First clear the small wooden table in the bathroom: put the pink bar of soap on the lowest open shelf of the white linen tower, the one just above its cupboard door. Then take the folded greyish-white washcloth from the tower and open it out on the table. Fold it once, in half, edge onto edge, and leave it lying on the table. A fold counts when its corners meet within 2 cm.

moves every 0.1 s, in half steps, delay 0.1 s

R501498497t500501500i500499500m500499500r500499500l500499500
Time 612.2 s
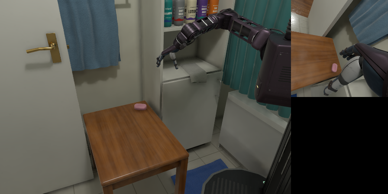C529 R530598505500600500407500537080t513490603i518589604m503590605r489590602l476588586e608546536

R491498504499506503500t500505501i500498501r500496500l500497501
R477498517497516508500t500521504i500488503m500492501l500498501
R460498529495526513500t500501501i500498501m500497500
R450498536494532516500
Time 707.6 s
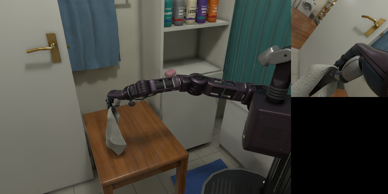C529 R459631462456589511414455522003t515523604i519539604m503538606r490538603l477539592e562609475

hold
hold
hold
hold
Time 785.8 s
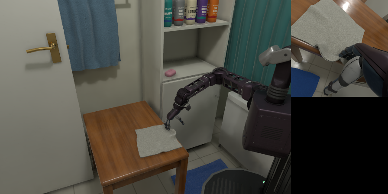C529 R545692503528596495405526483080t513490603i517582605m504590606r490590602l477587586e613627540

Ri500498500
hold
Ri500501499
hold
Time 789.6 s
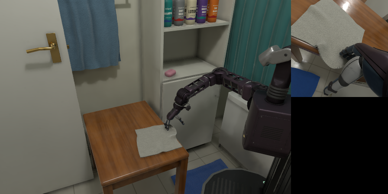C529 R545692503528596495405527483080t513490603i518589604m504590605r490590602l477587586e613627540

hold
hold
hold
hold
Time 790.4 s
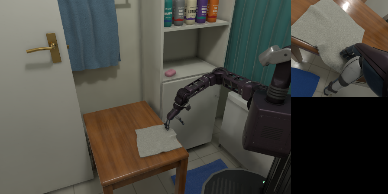C529 R545692503528596495405527483080t513490603i518589604m504590605r490590602l477587586e612627540

hold
hold
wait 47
R497474497501504502500
R488452492503510501500
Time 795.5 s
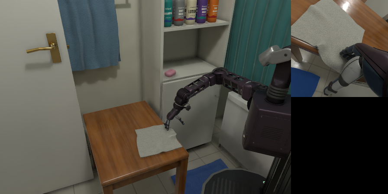C529 R545692503528596495405527483080t513490603i518589604m504590605r490590602l477587586e612627540

R463454482506526504500e469472490
R437474467509544509500
R420490459510558513500
R412496456512564512500
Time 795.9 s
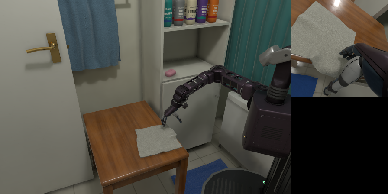C529 R536685499522597494403523506080t513490603i518589604m504590605r490590602l477587586e603623536

R411502454512566512500
R415508453513564514500e401492426
R422518454511562515500
R426524457512560512500
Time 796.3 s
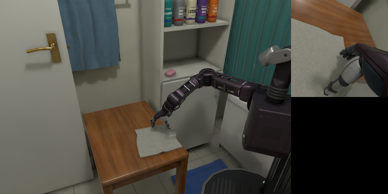C529 R520685492513599494411515544080t513490603i518589604m504590605r490590602l477587586e588623526

R432530461511556510500
R439528462511550510500
R451524469509540511500
R463518475508532507500e451458410
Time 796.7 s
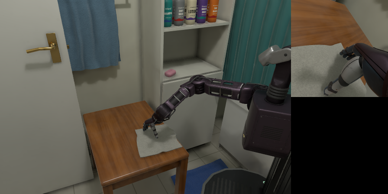C529 R506690484504600497433505575080t513490603i518589604m504590605r490590602l477587586e573627508

R477510484504520505500
hold
hold
hold
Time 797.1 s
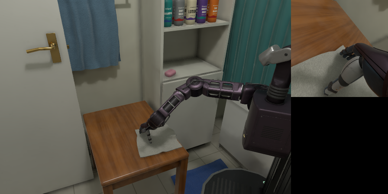C529 R501693481500600500446500584080t513490603i518589604m504590605r490590602l477587586e566622496

hold
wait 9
R502504499501500502500
R501518497503498503500
R501524497503498503500
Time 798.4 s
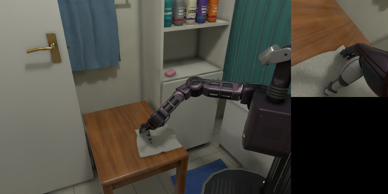C529 R501693481500600500446500584080t513490603i518589604m504590605r490590602l477587586e566623496

R498518496
R499506498501500502500
Rm500500501
R495504494500498500500
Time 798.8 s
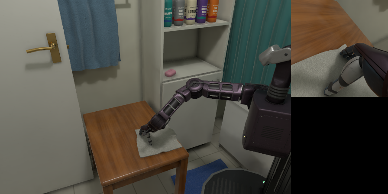C529 R501696481499600502445498583080t512489603i518589604m503590605r490590602l477587586e566625495

R484504485500492500500
R472504473500488500500t502501500
R467502466500484500500
R464502464500484500500t504501500
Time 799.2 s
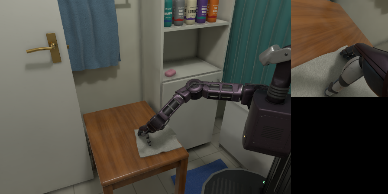C529 R498696478498600502441497581080t511489603i518589604m502591605r490590602l477587586e565625492

R464502464500482500500m501498500
R464502464500482500500m502498500
R467502466500484500500t503501500
R475502474498488501500t503502501
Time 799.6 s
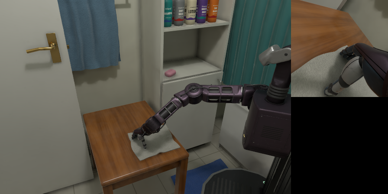C529 R491696472499600502433498574080t512490603i518589604m503590605r490590602l477587586e563628485

R486502484t503503501
Rt503504501
Rt503504501
Rt503505501m501499501
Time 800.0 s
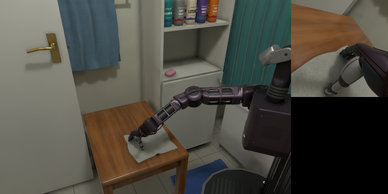C529 R487696469498600502429498570080t513491603i518589604m503590605r490590602l477587586e562629481

hold
Rt502503501
R499504498t502501500
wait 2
R501504497500500500500t501501500
hold
Rt501502501
Rm501499500
hold
Rt501501500
hold
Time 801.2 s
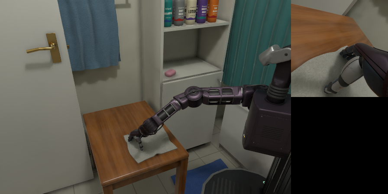C529 R487696469498600502429498570080t514492603i518589604m503590605r490590602l477587586e562629481

hold
hold
hold
Rt500501500
hold
Rt500502501
Rt500501500
Rm501500500
Rt500502500
Rt500501500
hold
hold
Rm501499500
hold
hold
hold
hold
hold
hold
hold
hold
Rm500499501
hold
hold
hold
hold
hold
hold
Rm501498500
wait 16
Rm501498501
hold
hold
Rt499501501
hold
hold
hold
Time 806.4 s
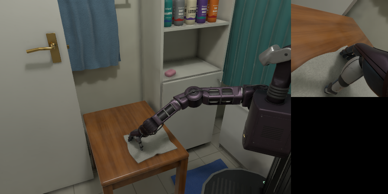C529 R487696469498600502429497570080t513492603i518589604m503589606r490590602l477587586e562629481

hold
Rm501499500
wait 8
R502476495500494500500t500516502i500485501m500489500r500489500l500491504e503490516
R504456489502486499500t500517501i500484501m500488500r500488500l500490505e508488532
R505460478502466499500i500487501m500488500r500489500l500489504e510492542
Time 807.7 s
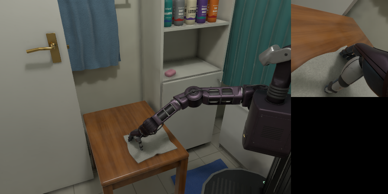C529 R487694468498600501427498569068t513500605i518580605m504583605r490584603l477581589e563628484

R506482464501448497500t500508500i500490500m500488500r500489500l500493501
R509498456498438496500i500495500m500489500r500489500l500494500
R510500454498434496500i500496500m500495500r500496500l500496500
R510502454498434496500i500499500m500501500r500496500
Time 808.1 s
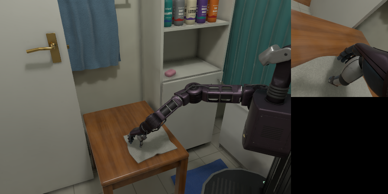C529 R488690462499600502411499545045t513511605i518569605m504570605r490571602l477571592e564627489

R510502454498434496500t500506499i500496500m500500499
R510502454498432496500t500501500i500499500m500498500
R510502454498434496500t500505499i500496500m500495500
R507502457501438497500t500497500i500501500m500498500
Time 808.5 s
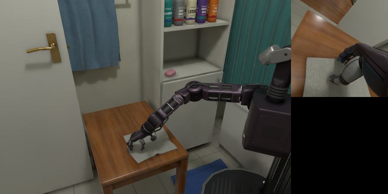C529 R491691452502600501400502494040t513514605i517566606m504568605r490567602l477569592e565628493

R506502460501442497500i500501500
R507502466499452498500
R506502475499462498500
R504500485500478500500
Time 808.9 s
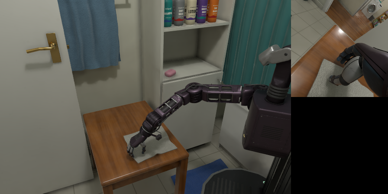C529 R492691446503600502408504462041t513513605i518566605m504566605r490567602l477569592e565629491

hold
hold
hold
R501502497499500498500
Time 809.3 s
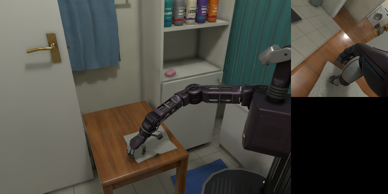C529 R492692444503600502412503453041t513512605i518566605m504567605r490567602l477569592e565631491

R498518495
R494534492499500498500
R495532494
R498516496
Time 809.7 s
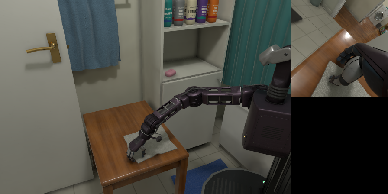C529 R491696443504600502412504453042t513512605i518566605m504567605r490567602l477569592e564633488

R502508499
R502506499
hold
R502504499t501501500
Rt501502500
Ri501501500
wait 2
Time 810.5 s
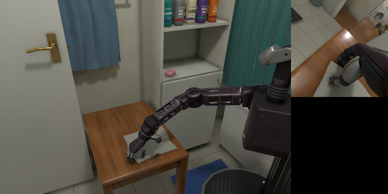C529 R491696443504600502412504453042t512511604i518566605m504567605r490567602l477569592e564634487

Rt501505500i500495500m500496500r500495500l500495500
hold
Rm500496500r500495500l500495500
Rt501505500i500495500m500496500r500494500l500495500
Ri500495500m500496500r500494500l500495500
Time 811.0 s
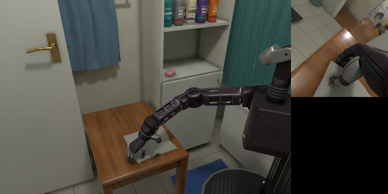C529 R491696443504600502412504453037t512512604i518562605m504562605r490562603l477564592e564634487

Rt501500500i500495500m500496500r500494500l500495500
Ri500494500m500496500r500494500l500495500
Ri500494500m500496500r500494500l500495500
R500502500i500494500m500496500r500494500l500495500
